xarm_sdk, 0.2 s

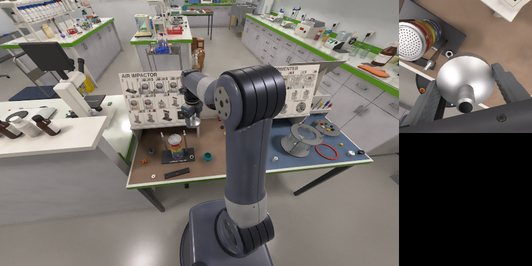R 516 124 273, 0 -1 -100, 76 -65 0, 71. Base. Head -6 49. Camera 19 146 751, 65 -7 -75, -11 -99 0
arm.set_servo_cartesian([515.9, 123.9, 273.4, 179.9, 0.3, 49.3])
arm.set_gripper_position(549)
base.move(0.0, 0.0, 0.0)
head.move(-6.1, 49.0)

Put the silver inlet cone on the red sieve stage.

arm.set_servo_cartesian([499.8, 174.8, 278.8, 180.2, 0.2, 49.3])
arm.set_gripper_position(503)
